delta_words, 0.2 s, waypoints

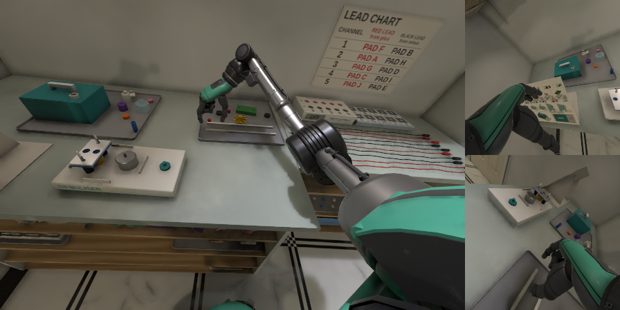R -35 336 526, 0 100 0, -96 0 -27, 39, tips 15 10 124, 15 84 125, 6 44 74, -10 40 66, -21 39 59. L -497 38 197, 0 100 0, 50 0 -86, 96, tips 15 12 123, 21 -106 124, 4 -106 125, -13 -107 122, -28 -104 102. Base. Head -31 33. Camera 1219, 8 69 72, 99 -11 0

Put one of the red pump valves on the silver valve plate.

R down 3 away 3 tipaway 0 open 1t500500500i500500500m500500500r500500500l500500500 L down 2 away 5 tipaway 0 B544476502
